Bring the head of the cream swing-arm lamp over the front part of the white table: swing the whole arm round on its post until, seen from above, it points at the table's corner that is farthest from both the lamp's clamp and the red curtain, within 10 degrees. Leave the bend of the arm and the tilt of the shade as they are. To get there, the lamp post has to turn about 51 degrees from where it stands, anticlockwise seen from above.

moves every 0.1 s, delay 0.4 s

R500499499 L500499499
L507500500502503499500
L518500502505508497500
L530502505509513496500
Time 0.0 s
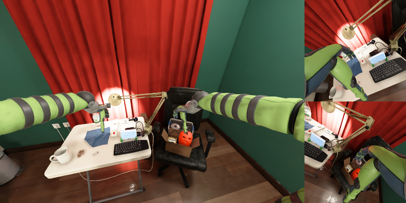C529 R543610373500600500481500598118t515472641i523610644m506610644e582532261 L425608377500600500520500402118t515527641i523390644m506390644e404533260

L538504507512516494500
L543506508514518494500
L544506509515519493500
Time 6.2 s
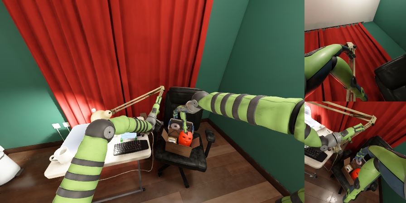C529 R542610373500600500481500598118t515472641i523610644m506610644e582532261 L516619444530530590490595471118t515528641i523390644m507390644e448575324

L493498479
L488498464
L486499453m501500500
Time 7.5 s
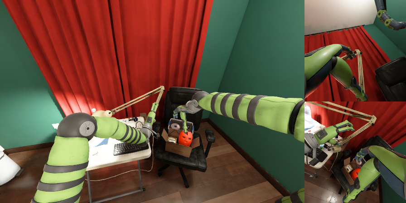C529 R543610373500600500481500598118t515472641i523610644m506610644e582532261 L506619414530530591491595471118t515528641i523390644m506390643e439559313

hold
hold
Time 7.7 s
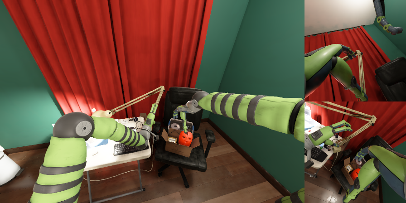C529 R543610373500600500481500598118t515472641i523610644m506610644e582532261 L505619411530530591491595471118t515528641i523390644m506390643e437557312

hold
hold
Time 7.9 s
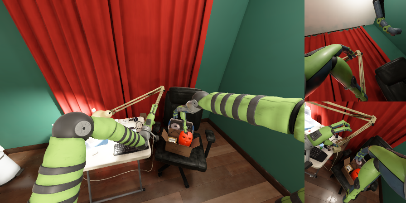C529 R543610373500600500481500598118t515472641i523610644m506610644e582532261 L505619411530530591490595471118t515528641i523390644m506390643e437557311

hold
hold
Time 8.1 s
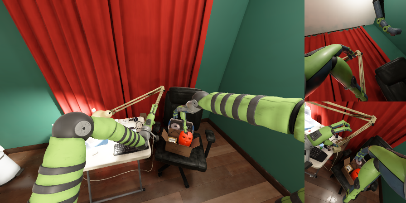C529 R543610373500600500481500598118t515472641i523610644m506610644e582532261 L505619411530530590490595471118t515528641i523390644m506390643e437557311

hold
hold
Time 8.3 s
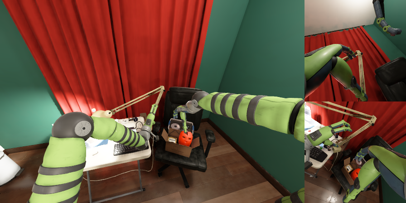C529 R543610373500600500481500598118t515472641i523610644m506610644e582532261 L505619411530530590490595471118t515528641i523390644m506390643e437557311

hold
hold
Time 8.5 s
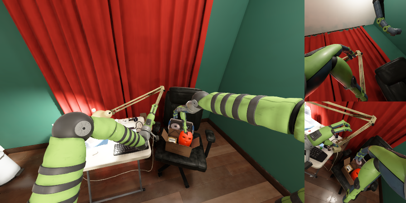C529 R543610373500600500481500598118t515472641i523610644m506610644e582532261 L505619411530530590490595471118t515528641i523390644m506390643e437557311

hold
hold
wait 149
done
